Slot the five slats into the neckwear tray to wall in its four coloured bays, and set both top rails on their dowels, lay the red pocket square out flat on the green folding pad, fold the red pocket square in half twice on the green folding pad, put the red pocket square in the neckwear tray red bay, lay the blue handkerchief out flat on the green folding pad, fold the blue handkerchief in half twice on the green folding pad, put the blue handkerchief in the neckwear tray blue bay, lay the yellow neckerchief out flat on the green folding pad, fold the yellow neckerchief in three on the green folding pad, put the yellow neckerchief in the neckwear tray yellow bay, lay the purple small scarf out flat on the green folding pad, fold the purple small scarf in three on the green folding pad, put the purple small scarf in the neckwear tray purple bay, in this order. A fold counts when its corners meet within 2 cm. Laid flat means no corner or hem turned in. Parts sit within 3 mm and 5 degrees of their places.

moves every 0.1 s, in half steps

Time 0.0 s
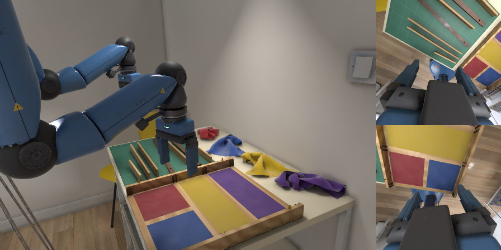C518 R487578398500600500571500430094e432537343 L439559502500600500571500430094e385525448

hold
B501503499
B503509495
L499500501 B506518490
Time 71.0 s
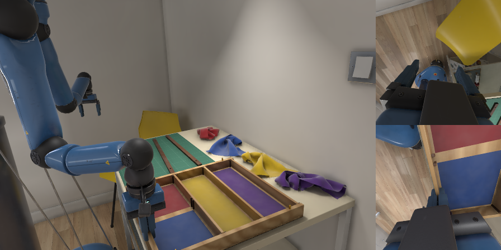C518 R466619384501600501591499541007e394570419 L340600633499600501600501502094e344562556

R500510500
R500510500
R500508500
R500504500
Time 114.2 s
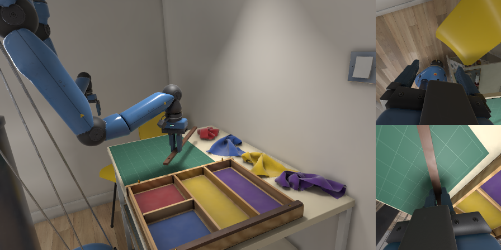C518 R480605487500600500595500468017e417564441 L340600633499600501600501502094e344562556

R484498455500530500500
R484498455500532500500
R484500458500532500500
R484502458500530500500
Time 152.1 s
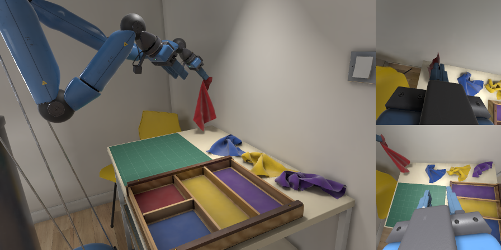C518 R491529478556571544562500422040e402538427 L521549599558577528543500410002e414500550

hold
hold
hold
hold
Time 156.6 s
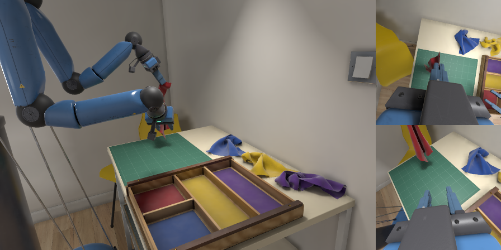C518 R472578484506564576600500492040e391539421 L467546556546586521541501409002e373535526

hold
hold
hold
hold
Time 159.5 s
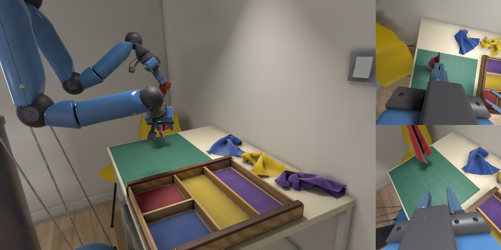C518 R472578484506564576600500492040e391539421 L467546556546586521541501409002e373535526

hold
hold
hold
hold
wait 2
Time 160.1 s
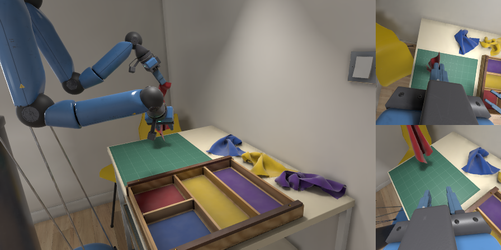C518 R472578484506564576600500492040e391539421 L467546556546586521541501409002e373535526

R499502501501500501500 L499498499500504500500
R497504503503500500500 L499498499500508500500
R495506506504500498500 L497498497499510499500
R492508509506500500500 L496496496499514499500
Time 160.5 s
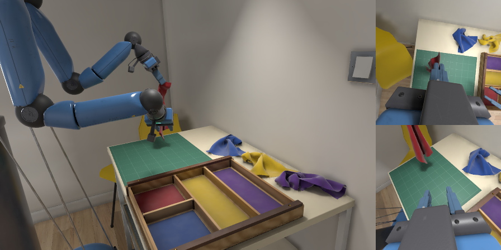C518 R471579485506562578600500492040e390539421 L466545555548586518535500406002e372535527

R492510509507500501500 L494496495500516497500
R489510509506500500500 L495498493501516499500
R489510509507500498500 L495498493500516500500
R491512510507500498500 L496496496499518499500
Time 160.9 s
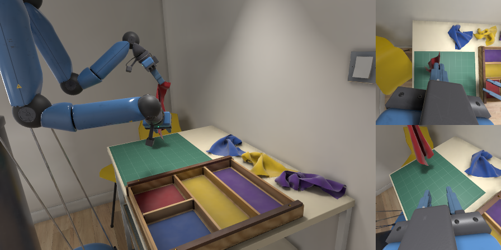C518 R469581487506559581600500492040e388539421 L465545554550586512524500403002e370535527

R491512510507500501500 L496496496500518497500
R492510509507500501500 L497498494500516497500
R490510508506500500500 L496498496500516500500
R489512509507500498500 L494496495500518500500
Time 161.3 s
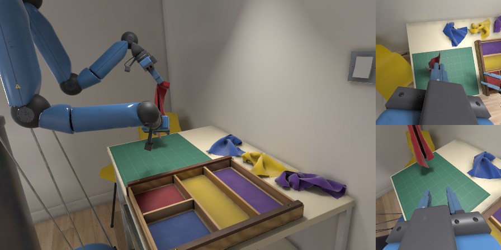C518 R467584489506555583600500492040e387539421 L464544553552585505511499401002e369536528

R491510510507500498500 L495496493500518497500
R491510510506500500500 L495498493500516497500
R491510510507500501500 L494498495499516499500
R489510509508500500500 L496498496499518499500
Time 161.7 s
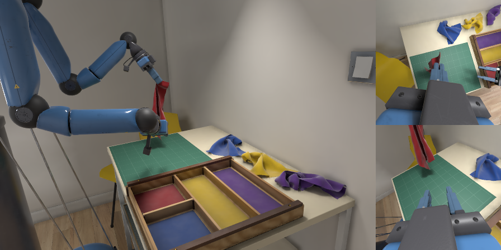C518 R465587492506549587600501492040e386539420 L463544551554584497496499400002e368536528

R492510509507500498500 L496496496501518499500
R491510510506500500500 L494496495501516499500
R491510510506500500500 L494496492499516499500
R489512509506500500500 L495498493499518499500
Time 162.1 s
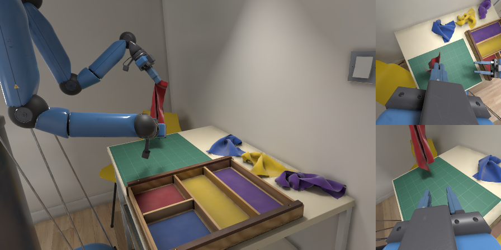C518 R463589494506545589600500493040e386539420 L462543550554584490483499401002e368536529

R490512508507500498500 L494498495500518497500
R492510509508500500500 L494496495501516499500
R491510510507500501500 L494496495500516500500
R491510510506500500500 L494498495499518499500
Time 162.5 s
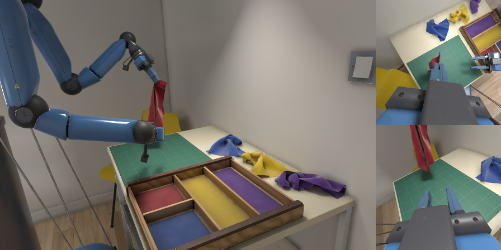C518 R461592496507540591600501493040e386539420 L461542549553583483470499404002e368536530

R490510508506500500500 L494498495500518497500
R490510508506500500500 L494496495501516499500
R493508507507500498500 L494496495500514500500
R493508507506500500500 L497498494499512499500
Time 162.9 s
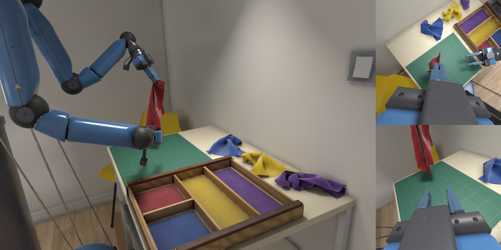C518 R459594498507536593600500493040e386539420 L460542548552582478460500408002e368536531

R495506506 L497500497499510499500
R496502504503500500500 L497498497500506500500
R499500501
L500500500500502500500
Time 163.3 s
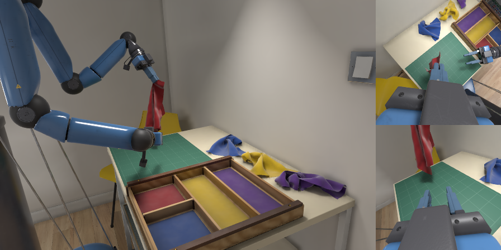C518 R459594499507534594600500493040e387539420 L459542547551582475456500410002e369535531

L500500500
hold
hold
hold
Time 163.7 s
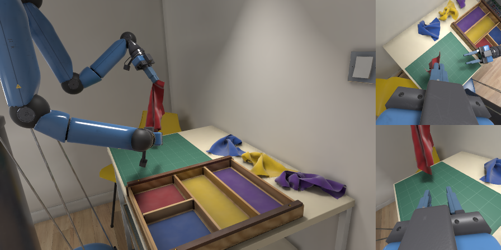C518 R459594499507534594600500493040e387539420 L459542547551582474455500411002e369535531

hold
hold
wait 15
R496500507501502499500 L500496500
R494500516503504500500 L501492501
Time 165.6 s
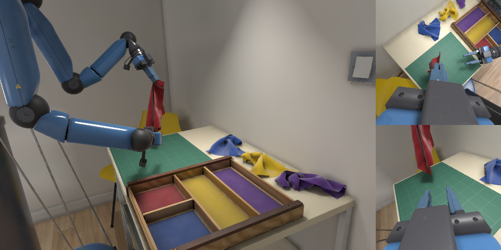C518 R458595500508534594600500492040e387539420 L460541547551582474455500411002e369535531

R494498524503508500500 L501486501500500497500
R494496530504510498500 L501484501
R490496534504510498500 L504482501499500499500
R488498537504510498500 L504480501497500497500
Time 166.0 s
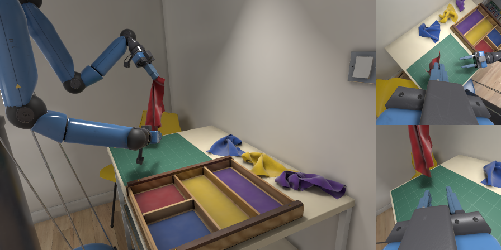C518 R457594507515531594599500485040e385539419 L460538548552581474455500411002e371535532

R489496539507510498500 L504480501
R490496537507510498500 L503480503500500497500
R489496536507512498500 L504480501500500497500
R489496536504512498500 L504480501498500496500
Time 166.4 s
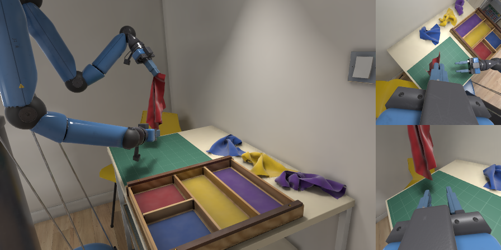C518 R455593514522526594597499477040e385539418 L461534548554580473456500410002e372534534

R489496536504510498500 L504480501
R489494539507510498500 L504480501500500497500
R490496537507512498500 L504480501
R490496537504510498500 L504482501499500499500
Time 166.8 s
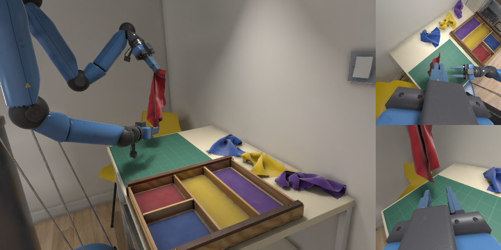C518 R452593523531522593595499469040e387539418 L462530548556579473456501410002e374533535

R489496536504510498500 L504480501497500497500
R489496536507510498500 L504480501498500496500
R490498532506510500500 L504482501
R493496526503508500500 L504486501499500499500
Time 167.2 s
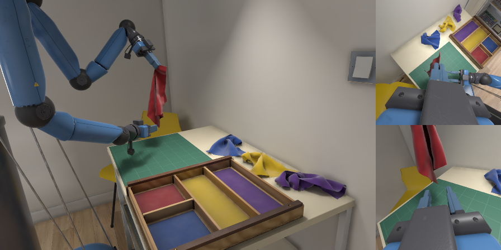C518 R450592531538518591592500462040e390539421 L463526549557577472456501410002e376532536

R494498522503506500500 L501490501499500499500
R497498516 L500492500
R499500507501502499500 L500494500
R499500501
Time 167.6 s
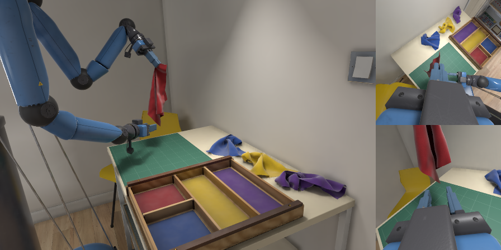C518 R449592534541517590591500459040e391539423 L463524549558577472456500410002e377532537

hold
hold
R500498500
hold
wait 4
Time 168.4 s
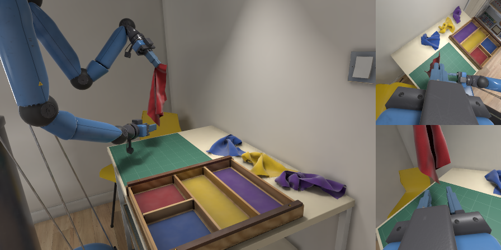C518 R449592534541517590591500459040e391539423 L463524549558577472456500410002e377532537

hold
hold
hold
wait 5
R503500506499498501500
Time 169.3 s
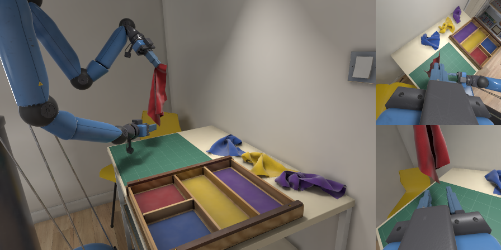C518 R449592534541517590591500459040e391539423 L463524549558577472456500410002e377532537

R506502514
R508504521500496500500
R510506525497494500500
R514506529497494500500
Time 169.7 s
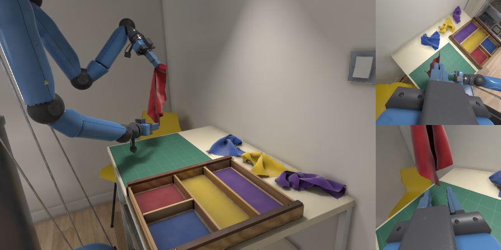C518 R452593539537518591593500462040e394539428 L463524549558577472456500410002e377532537

R513508531499494501500
R513506531499494501500
R513506531499494501500
R513506531497492500500
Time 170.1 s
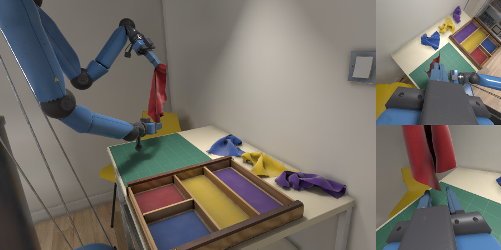C518 R455594546533519592594500467040e399537436 L463524549558577472456500410002e377532537

R513506531497492500500
R513504528499494501500
R510504522499496501500
R506504517497496500500
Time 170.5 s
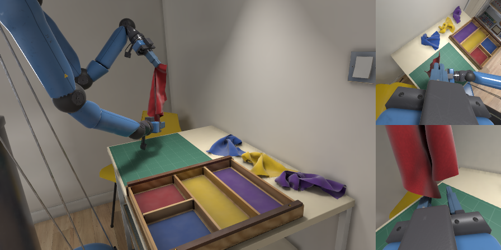C518 R457595551529520594596500470040e405535443 L463524549558577472456500410002e377532537

R505502513
hold
hold
hold
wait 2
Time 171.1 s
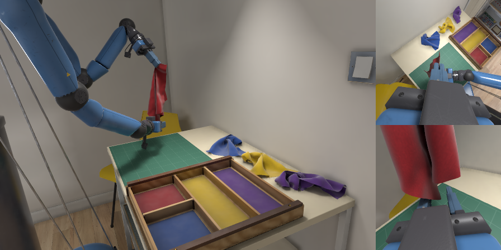C518 R458596553528521594596500471040e406534445 L463524549558577472456500410002e377532537

R500500500500500500460
hold
hold
hold
hold
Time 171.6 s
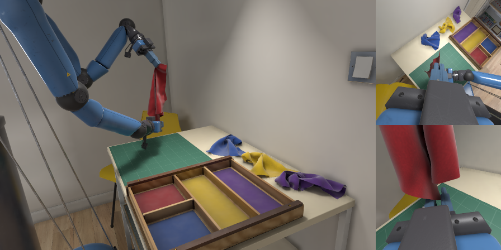C518 R458596553528521594596500471009e406534445 L463524549558577472456500410002e377532537

hold
hold
hold
hold
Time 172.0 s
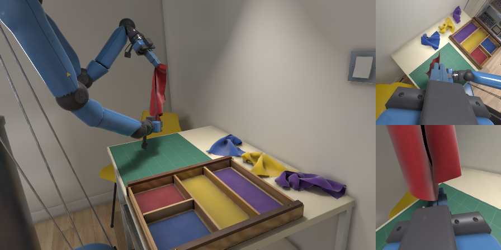C518 R458596553528521594596500471006e406534445 L463524549558577472456500410002e377532537

hold
hold
hold
hold
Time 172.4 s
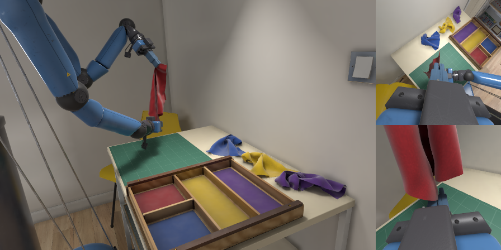C518 R458596553528521594596500471006e406534445 L463524549558577472456500410002e377532537

hold
hold
hold
hold
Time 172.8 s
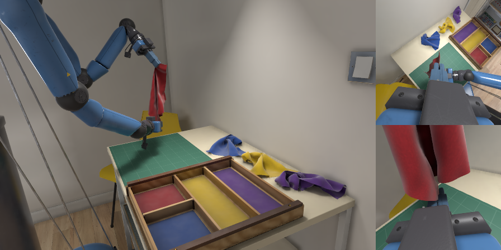C518 R458596553528521594596500471006e406534445 L463524549558577472456500410002e377532537

hold
hold
hold
hold
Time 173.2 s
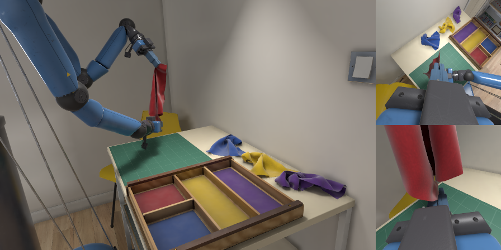C518 R458596553528521594596500471006e406534445 L463524549558577472456500410002e377532537

hold
hold
hold
hold
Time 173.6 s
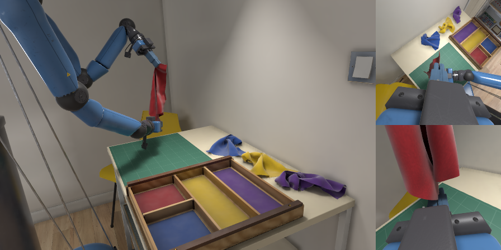C518 R458596553528521594596500471006e406534445 L463524549558577472456500410002e377532537

hold
R503494494497498500500 L497506503500500497500
R505488486492496500500 L495514506498500496500
R509484481489496501500 L492518509498502496500
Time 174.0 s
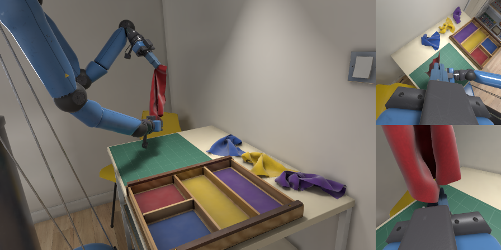C518 R458595552526524593596499473006e405535442 L463525550559576471456500410002e375533536

R512478478487496499500 L489520509498502496500
R512476475486496498500 L488522510497502494500
R511478473484496499500 L488526513497502494500
R514476472484494499500 L489526515497504494500
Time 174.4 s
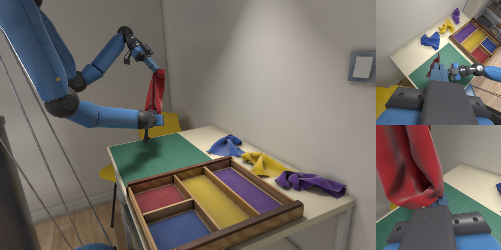C518 R461590546524534591597496476006e401537436 L461530552561573469454500411002e370534535

R517472469482494499500 L487530515495504493500
R518472465479494500500 L485532516495502493500
R517470464477494498500 L485534516497502492500
R517470464477494498500 L485534516497504492500
